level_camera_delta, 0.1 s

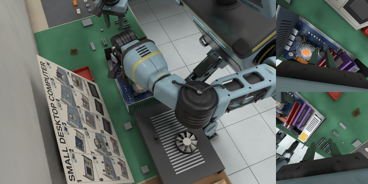R -108 686 720, 1 100 0, -96 1 26, 43. L -56 785 529, 0 100 0, -70 0 71, 23. Base. Camera 1641, -2 86 51, 100 2 0

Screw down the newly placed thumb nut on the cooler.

R500500500 L501500501500439500500
